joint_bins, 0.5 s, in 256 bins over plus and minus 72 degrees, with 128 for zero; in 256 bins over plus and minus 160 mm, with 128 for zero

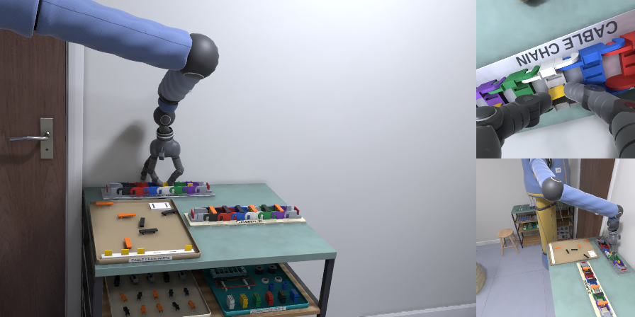R joints 76 37 -104 86 -57 -16 20, 851 -222 50, 20 7 -98, -44 90 -3, 48, tips 0 -16 176, 15 18 179, -15 91 178. Torso joints 903. Base. Camera -618 -1372 717, 83 48 -29, 52 -85 10

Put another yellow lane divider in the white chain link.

128 128 128 128 128 128 128 56 128 128 128 128 128 128 128 128 128 128 128 128 128
